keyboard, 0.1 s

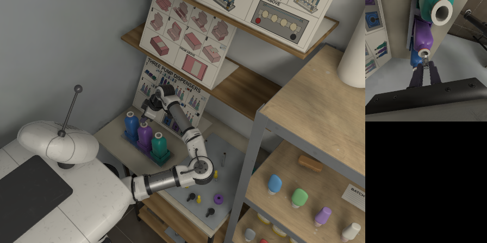R -187 1199 994, -49 86 11, -20 0 -98, 17. Base. Camera 1423, 0 78 63, 100 1 0

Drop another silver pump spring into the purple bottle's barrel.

> d1 f2 x16
